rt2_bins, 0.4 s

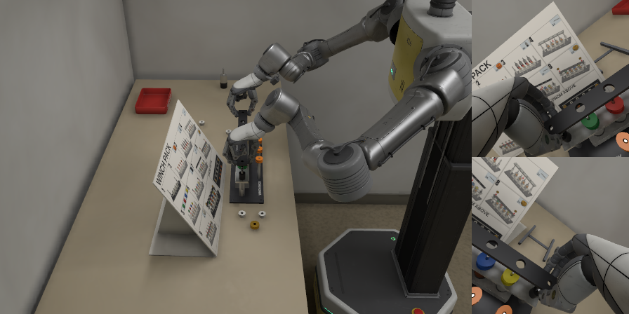R 601 -135 146, 0 0 -100, 100 0 0, 27, tips 15 30 134, 26 72 135, 7 72 136, -11 47 60. L 600 148 146, 0 0 -100, -100 0 0, 27, tips 15 -27 134, 26 -70 135, 7 -70 135, -11 -46 60. Base. Camera 582 1278 988, 3 -80 -59, -100 -3 0

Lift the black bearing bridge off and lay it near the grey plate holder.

0 133 121 132 128 128 128 227 128 128 128 128 128 128 128 128 128 128 128 128 133 121 132 128 128 128 226 128 128 128 128 128 128 128 128 128 128 128 128 128 128 128
